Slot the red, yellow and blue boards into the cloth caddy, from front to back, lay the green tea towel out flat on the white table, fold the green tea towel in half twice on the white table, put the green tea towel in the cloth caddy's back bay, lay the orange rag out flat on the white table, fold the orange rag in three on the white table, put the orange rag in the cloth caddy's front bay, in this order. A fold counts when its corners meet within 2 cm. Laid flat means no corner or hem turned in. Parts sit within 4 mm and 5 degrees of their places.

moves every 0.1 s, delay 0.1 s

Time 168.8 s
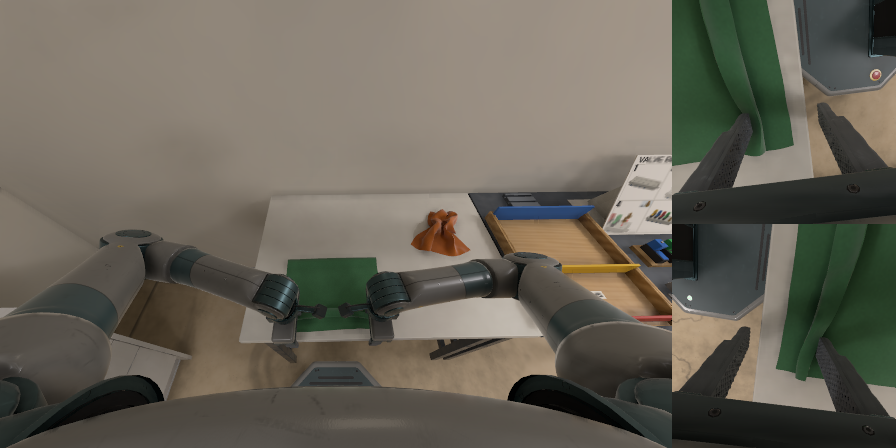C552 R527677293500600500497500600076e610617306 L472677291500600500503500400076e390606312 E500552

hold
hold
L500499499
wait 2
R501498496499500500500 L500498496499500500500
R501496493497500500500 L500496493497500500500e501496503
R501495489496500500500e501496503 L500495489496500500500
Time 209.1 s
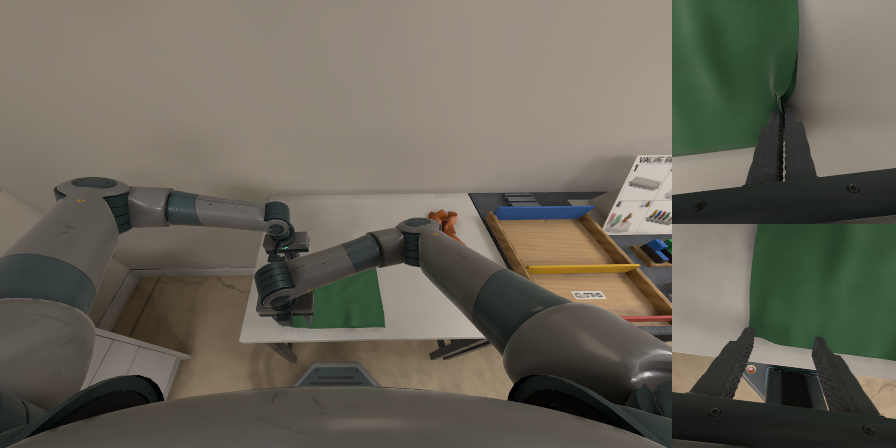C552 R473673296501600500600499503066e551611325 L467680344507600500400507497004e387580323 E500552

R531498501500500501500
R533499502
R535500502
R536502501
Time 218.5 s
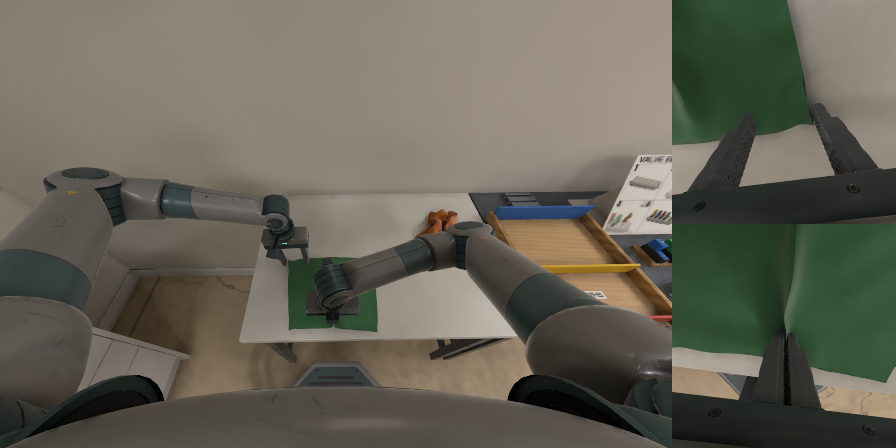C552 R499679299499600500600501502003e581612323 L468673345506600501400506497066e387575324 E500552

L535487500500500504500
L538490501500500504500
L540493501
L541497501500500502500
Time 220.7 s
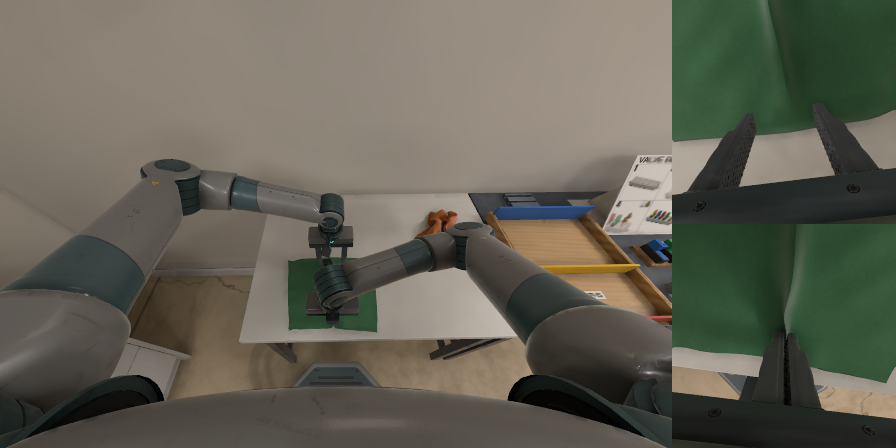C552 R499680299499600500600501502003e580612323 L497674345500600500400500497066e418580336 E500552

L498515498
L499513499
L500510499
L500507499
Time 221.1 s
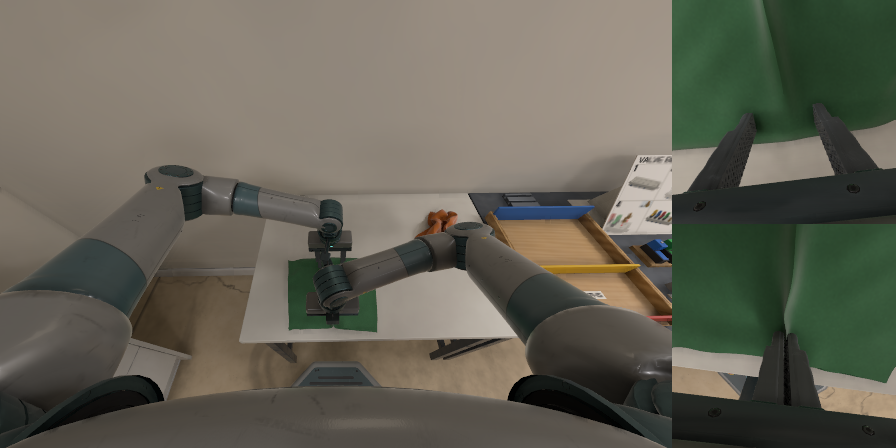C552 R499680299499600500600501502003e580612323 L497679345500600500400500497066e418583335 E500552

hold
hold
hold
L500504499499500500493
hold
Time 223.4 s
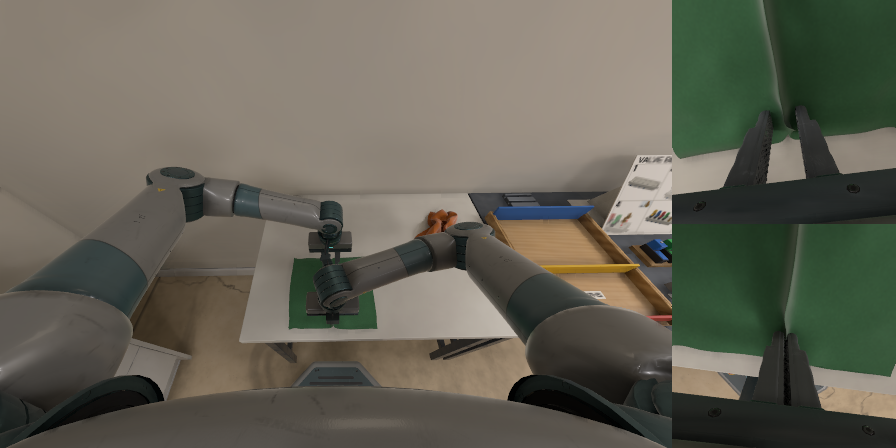C552 R499680299499600500600501502003e581612323 L497680345500600500400500497027e418583336 E500552

hold
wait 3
L500504499500500500490
L500504499500500500490
L500504499500500500490
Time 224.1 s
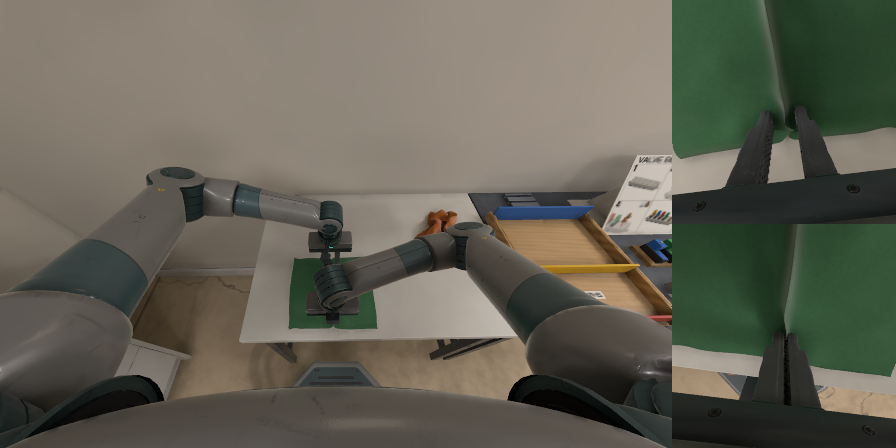C552 R499680299499600500600501502003e581612323 L497680345500600500400500497017e418583336 E500552

L498504499500500500492
L498504499500500500492
L498504499500500501494
L498504499500500501494
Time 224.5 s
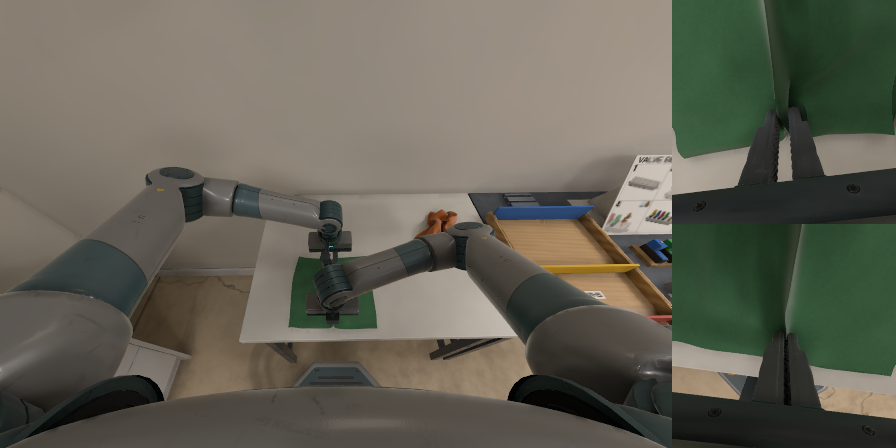C552 R499680299499600500600501502003e580612323 L497680345501600500400501497003e418583336 E500552

L499504499
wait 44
R503504499 L499502499
R503502500 L499500500
R503498500 L499496501
R502493500 L499490502
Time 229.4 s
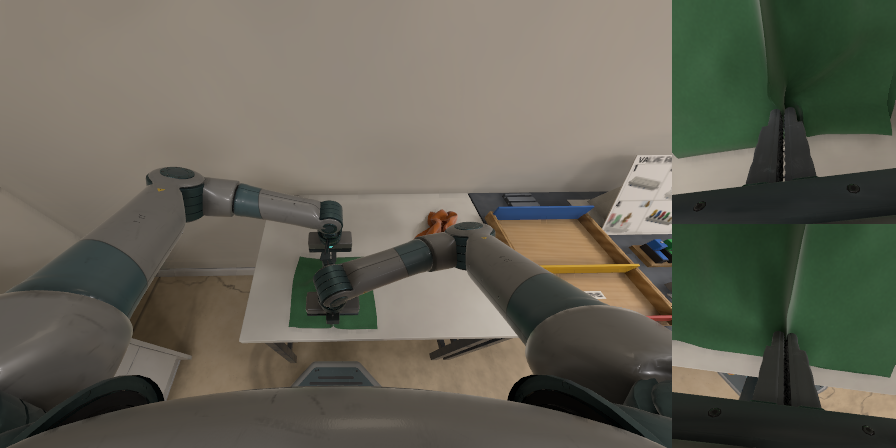C552 R499680299499600500600501502003e581612323 L497680345500600500400500497003e418583336 E500552

R501485499e497491508 L500483502
R499478499 L500477502
R499473499 L500474501
R499472499 L500472500
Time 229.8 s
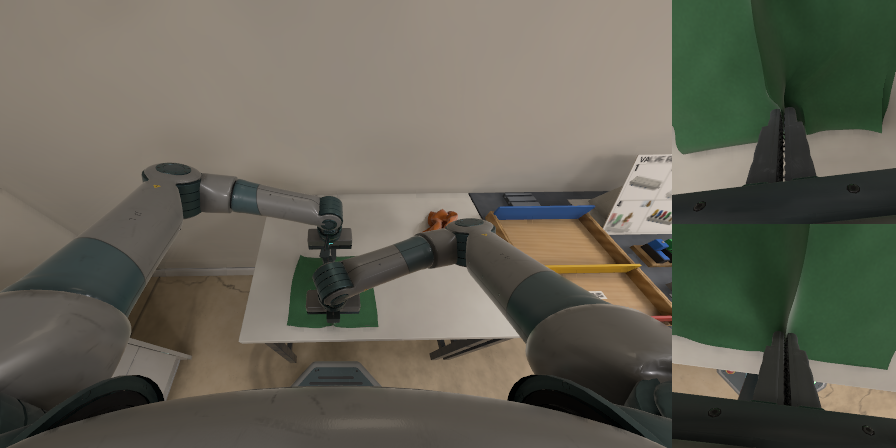C552 R499676299499600500600501502002e580609324 L497676346500600500400500497003e417580336 E500552

R498471499 L500471500
R498471499 L500470500
R498470499 L500470500e498480504
R499470499 L500470500
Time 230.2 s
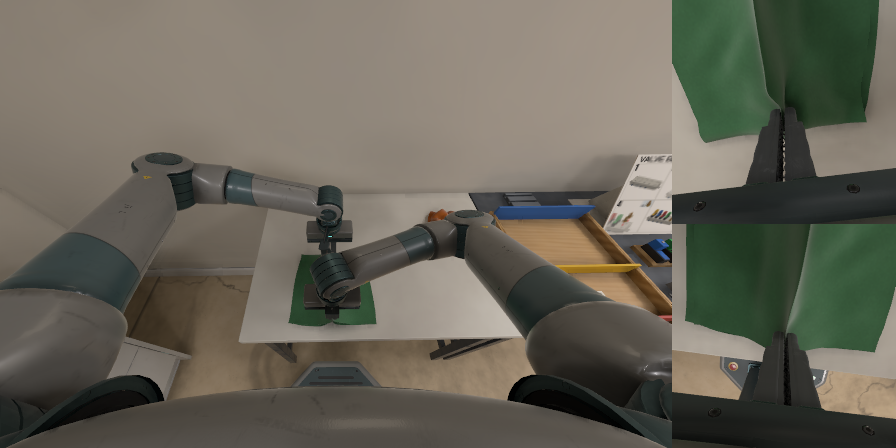C552 R499667299499600500600501502002e578606327 L497667346500600500400500497003e416575337 E500552

R499470499e493474515 L501470499
R500470498e493466518 L501469499
R500470499 L500469499
R500471498 L500470500
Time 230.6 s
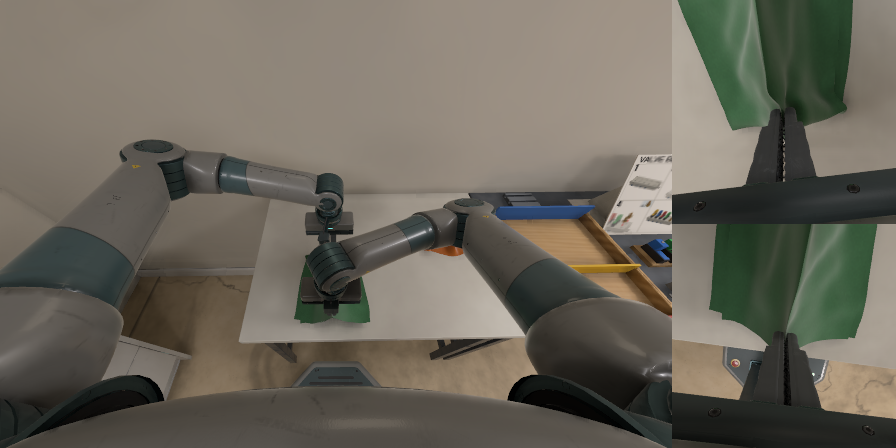C552 R498658299499600500600501502002e576599331 L497657346500600500400500497003e415569338 E500552

R500471499e495477511 L500471500
R500473499e495472513 L501472500
R500475499e495468513 L501474500
R500480498e496470511 L500479499
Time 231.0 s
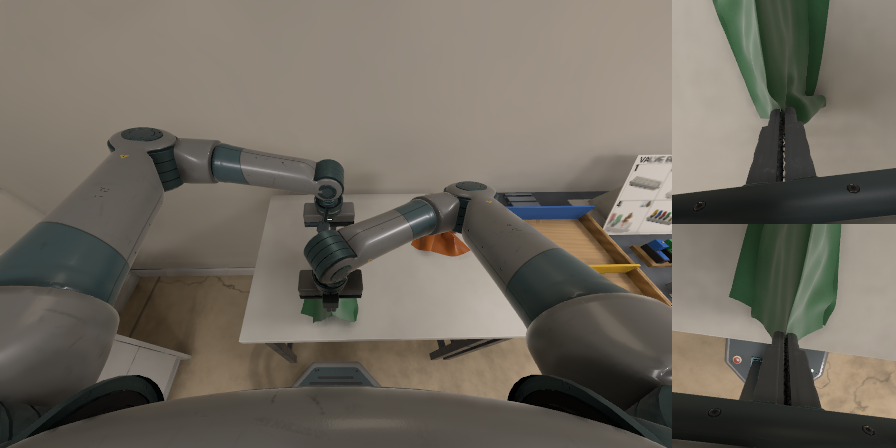C552 R498649299499600500600501502002e574590336 L497648346500600500400500497003e414563339 E500552

R499485498 L499484499
R499490498 L499489499
hold
hold
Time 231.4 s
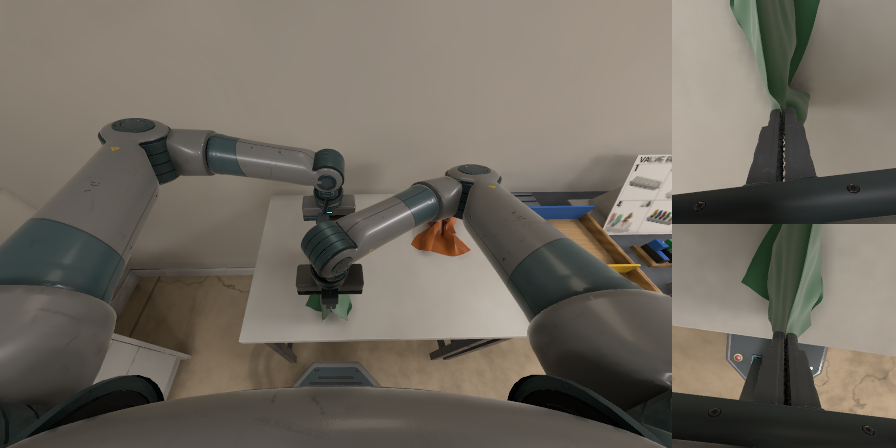C552 R498643299499600500600500502002e572583339 L497643346500600500400500497003e414560339 E500552

hold
hold
hold
hold
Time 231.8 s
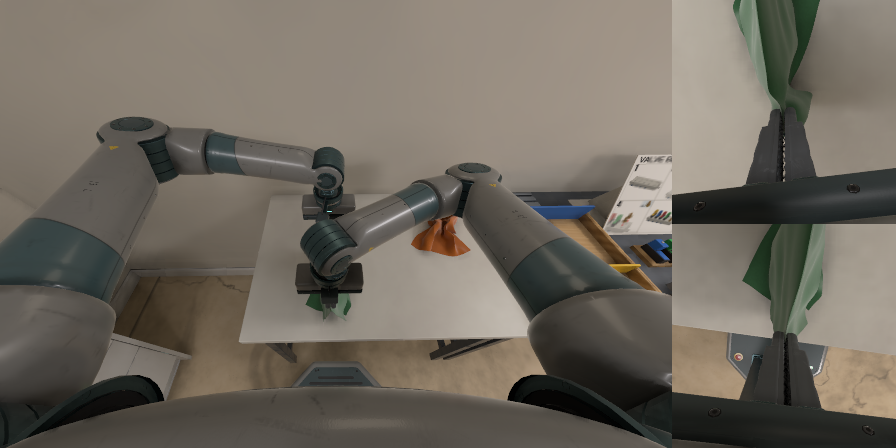C552 R498643299499600500600501502002e572582339 L497642346500600500400500497003e414559339 E500552

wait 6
R502498499500498500500 L499498499500498500500
R505497499500495500500 L497497499500495500500
R509494500500491500500 L493494498500491500500
R513492500500486500500 L490492496500486500500
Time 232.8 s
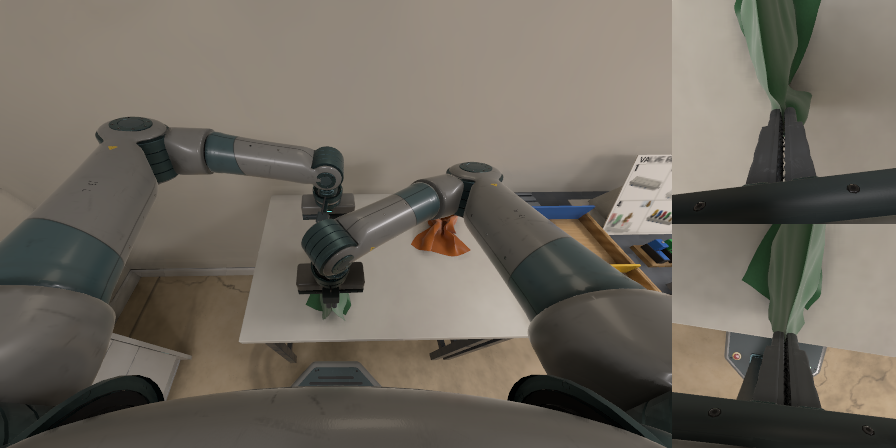C552 R499642299500600500600500505002e572582339 L496642346500600500400500494003e413559339 E500552

R516489501500482500500 L487490495500482500500
R518489501500479499500 L485489495500480500500
R519488501500478499500 L484489493500479500500
R519488501500478499500 L484490491500478500500
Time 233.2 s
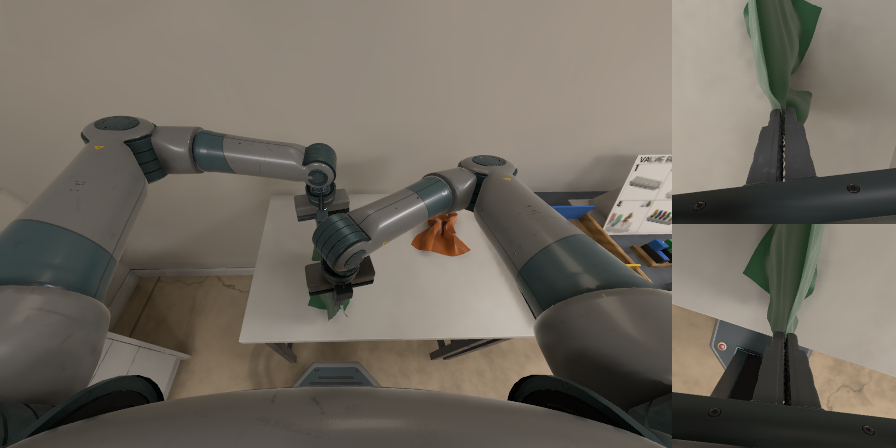C552 R504639300500600500597500524002e577578339 L492639345500600500403500475003e409558338 E500552

R520488502500478500500 L485490489500478500500
R520489502500478500500e524481499 L486490488500478500500
R519490502500478500500 L487490486500478500500
R518491502500478499500 L487491484500478500500e488495495
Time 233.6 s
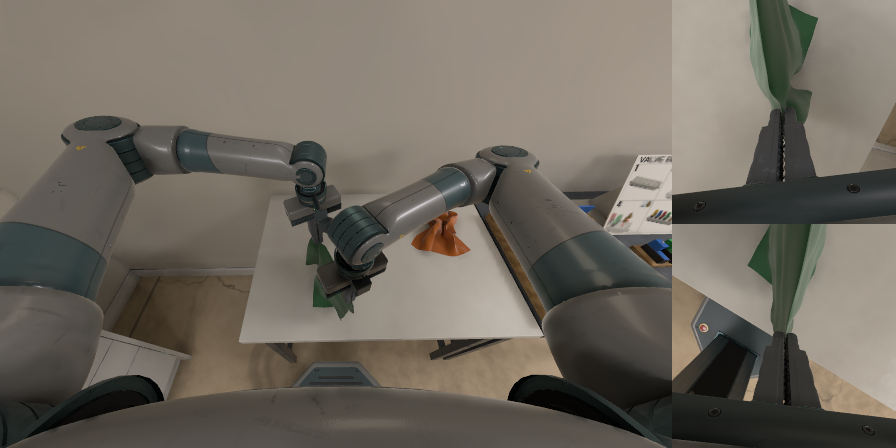C552 R510636301500600501588500547002e583573340 L487636342501600500412501453003e404557336 E500552

R516491502499478499500 L488492482500478501500
R514491503499477499500 L488493481500478501500
R513491503500477500500 L489494479500477500500
R513491504500477500500 L490494477500477500500
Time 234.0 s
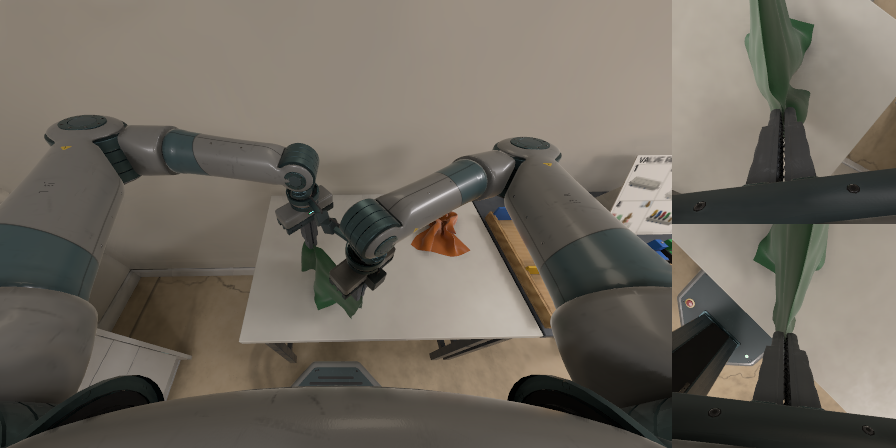C552 R515634302501600500574500567002e589568339 L483634337500600500426500433003e400556334 E500552

R513493504500478500500 L490494476499478500500
R513494504500478500500 L490494476499478500500
R511495504500478500500 L492494476499478500500
R510496505500478500500 L493493475500478500500
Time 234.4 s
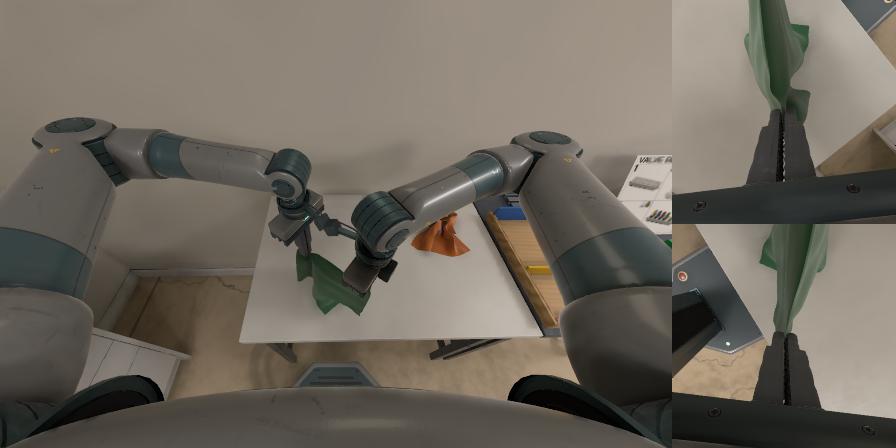C552 R519632303500600500555500583002e595565338 L480632330501600500445500417003e396557333 E500552

R509497505500478500500 L493494474500478500500
R509498506500478500500e514491495 L493496473500478500500
R507498506500478500500 L494498473499478500500
R505499507500477500500 L496499473499478501500
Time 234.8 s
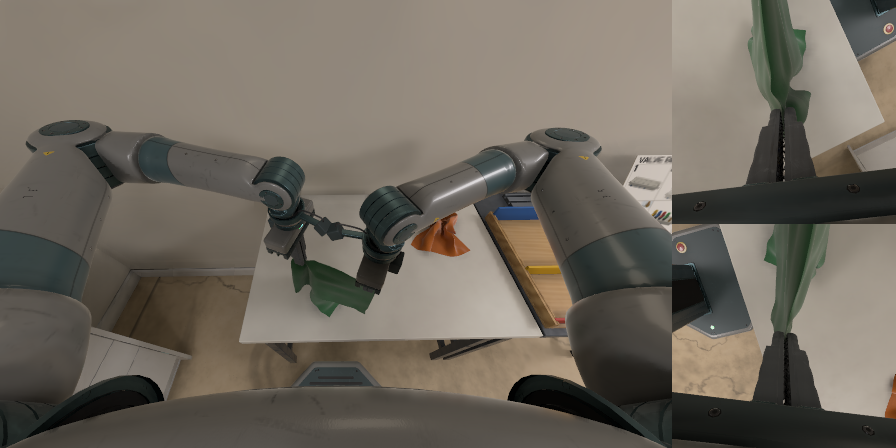C552 R522631305500600500534500594002e599563337 L478631322501600501467501406003e394557332 E500552

R504500508500477500500 L498500473499478501500
R504501510500478500500 L498501475499478501500
R504505513499481500500 L498505481498480500500
R503510516497484500500 L498510489496484500500
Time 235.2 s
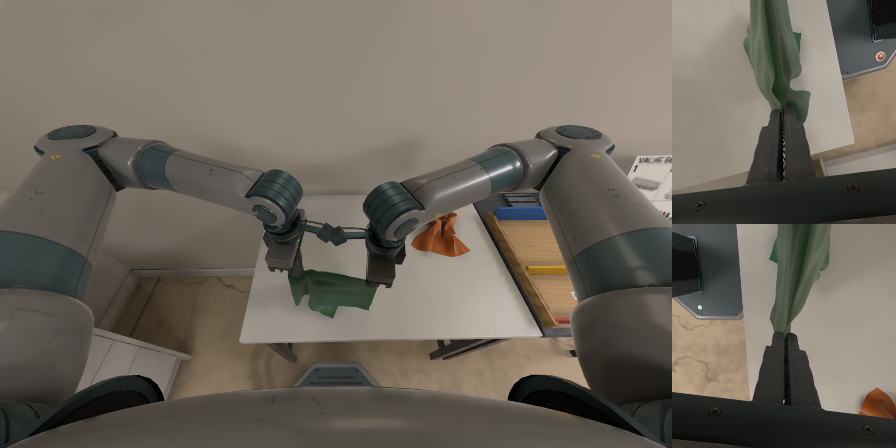C552 R523631308500600500509500600002e602561336 L477632314500600500491500400003e395559332 E500552

R502516520494489500500 L497517501494489500500
R501522523492494500500 L497523511492494500500
R500525525492498500500 L498526519491498500500
R499527524492499501500 L499526524491500500500
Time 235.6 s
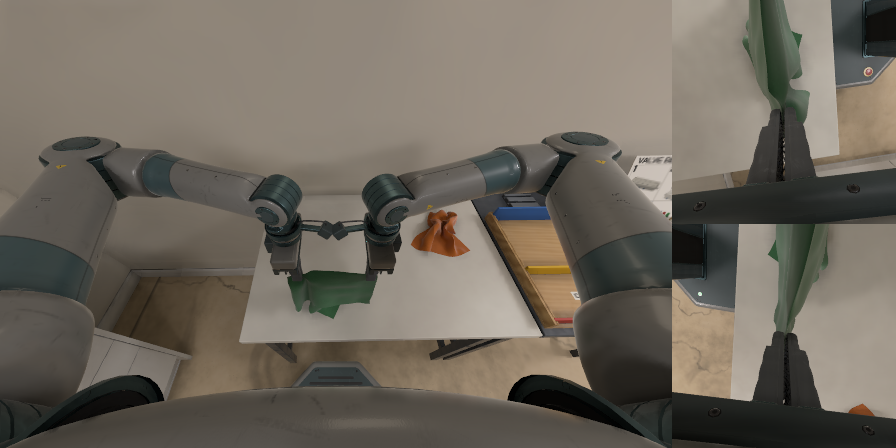C552 R524637315501600493498507600002e606563334 L476637315500600493503493400003e393564331 E500552

R500526524491500500500 L499526525491500500500e497512497
R501526523491500500500 L498526525491500500500
R501525523491500500500 L498526525491500500500
R501525524491500500500 L498526524490500500500
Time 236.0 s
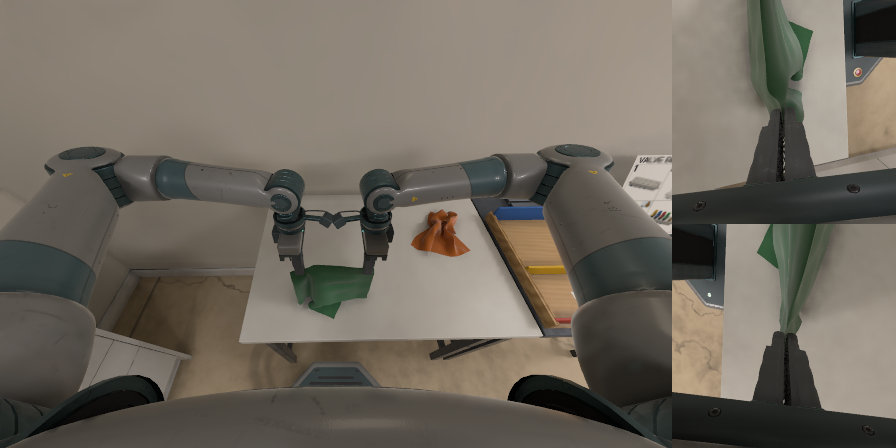C552 R523645323501598483498517598003e607568333 L476645323500598482502482402003e392568329 E500552

R501525524491500500500 L499526524491500500500
R502526525491500500500 L500527524491500499500
R502526525491500500500e487513503 L500527524491500499500
R501527525491500500500 L499527525491500500500
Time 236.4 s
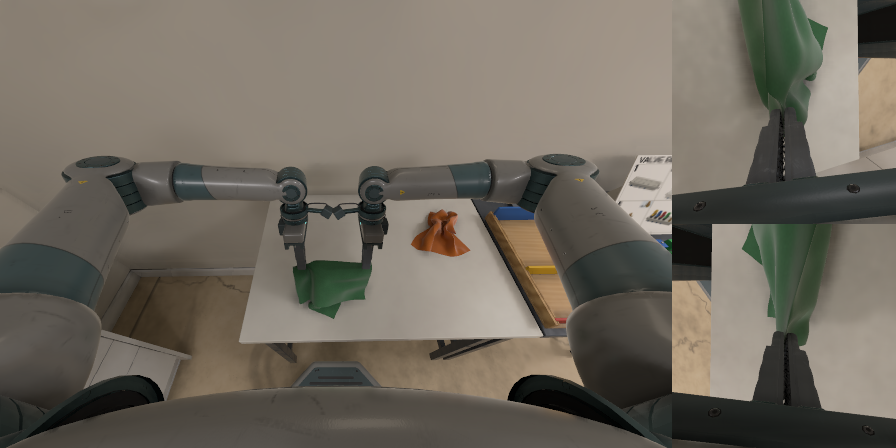C552 R524653331501596472498528596003e605573332 L476654330501596471502471404003e394572329 E500552

R500526526490500500500 L499526525491500500500
R499526526490500500500 L499525524490500500500
R498525526490500500500 L500524525490500500500
R498524526490500500500 L500524526490500500500
